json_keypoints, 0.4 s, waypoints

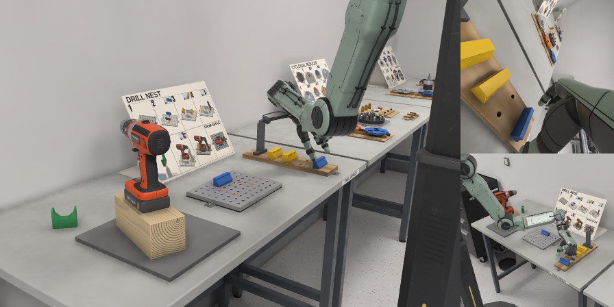R 420 -403 53, -50 -4 -87, 8 -100 0, 62, tips 19 1 149, 19 111 150, 8 53 89, -13 48 80. Base. Camera -328 995 527, 61 -74 -30, -77 -64 2
{"arm": {"points": [479.7, -397.7, 156.7, 416.4, -361.8, 52.8, 423.3, -443.7, 52.8], "thumb": [19.5, 0.7, 149.0], "index": [19.2, 111.4, 150.1], "middle": [7.8, 52.6, 89.5], "ring": [-13.5, 48.2, 79.6]}, "base": [0.0, 0.0, 0.000]}

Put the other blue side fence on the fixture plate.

{"arm": {"points": [479.9, -396.2, 135.4, 417.2, -366.4, 31.4, 423.1, -436.4, 31.5], "thumb": [19.5, 9.6, 149.0], "index": [19.2, 101.4, 150.1], "middle": [7.8, 52.6, 88.9], "ring": [-13.5, 48.4, 78.9]}}
